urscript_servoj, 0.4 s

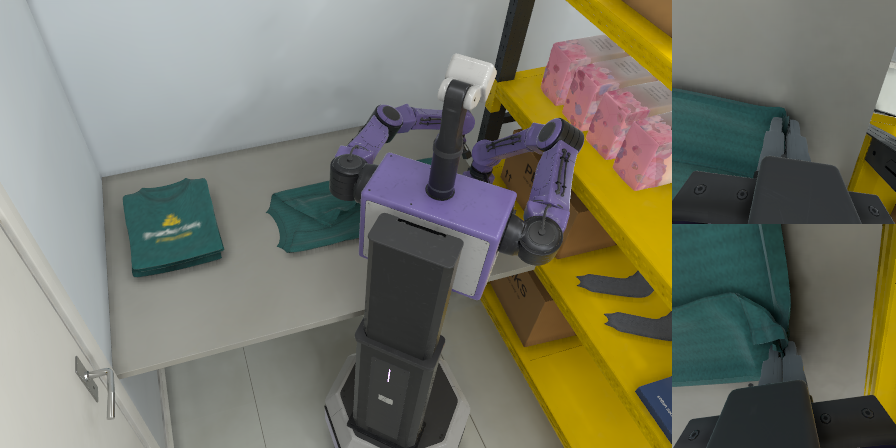R joints 112 -3 34 85 -27 -47 18, 481 -11 18, -7 8 -99, 69 -72 -11, 5. L joints 85 9 67 49 -67 -87 112, 643 144 20, 10 24 -97, 69 -72 -10, 7. Torso joints 759. Base. Camera -931 -208 1423, 60 29 -75, 44 -90 0
servoj([1.9561, -0.0473, 0.5925, 1.4810, -0.4685, -0.8277, 0.3152]) # right
rq_move(241) # right
servoj([1.4812, 0.1611, 1.1632, 0.8524, -1.1759, -1.5171, 1.9532]) # left
rq_move(236) # left
set_torso([0.759])
set_base([0.000, 0.000, 0.0000])

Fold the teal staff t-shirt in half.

servoj([1.9896, -0.0626, 0.5967, 1.5121, -0.4627, -0.8184, 0.3369]) # right
rq_move(237) # right
servoj([1.5140, 0.2124, 1.1544, 0.9441, -1.1754, -1.5221, 1.9889]) # left
rq_move(239) # left
set_base([0.000, 0.000, -0.0003])
